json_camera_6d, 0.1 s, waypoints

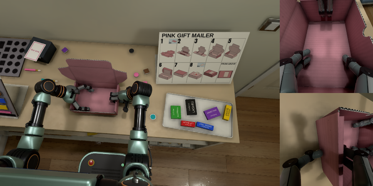R -122 42 1027, -56 24 80, -83 -27 -50, 13, tips 0 -17 131, 12 13 132, -12 14 131. L -274 34 1032, 64 25 73, -9 96 -25, 83, tips 0 51 145, 12 -50 146, -12 -49 147. Base. Camera 1004, 0 -34 -94
{"right": {"position": [-0.122, 0.042, 1.027], "rotation": [-0.094, 0.935, -0.343, -0.825, -0.265, -0.498], "gripper": 0.013, "thumb": [0.000, -0.017, 0.131], "index": [0.012, 0.013, 0.132], "middle": [-0.012, 0.014, 0.131]}, "left": {"position": [-0.274, 0.034, 1.032], "rotation": [0.764, -0.093, -0.638, -0.092, 0.964, -0.251], "gripper": 0.083, "thumb": [0.000, 0.051, 0.145], "index": [0.012, -0.050, 0.146], "middle": [-0.012, -0.049, 0.147]}, "base": [0.000, 0.000, 0.000]}

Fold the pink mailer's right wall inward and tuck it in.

{"right": {"position": [-0.124, 0.040, 1.023], "rotation": [-0.094, 0.934, -0.344, -0.766, -0.289, -0.575], "gripper": 0.000, "thumb": [0.000, -0.011, 0.128], "index": [0.012, 0.011, 0.130], "middle": [-0.012, 0.010, 0.128]}, "left": {"position": [-0.273, 0.035, 1.035], "rotation": [0.769, -0.084, -0.633, -0.091, 0.967, -0.239], "gripper": 0.082, "thumb": [0.000, 0.050, 0.145], "index": [0.012, -0.049, 0.147], "middle": [-0.012, -0.049, 0.147]}, "base": [0.000, -0.001, 0.000]}
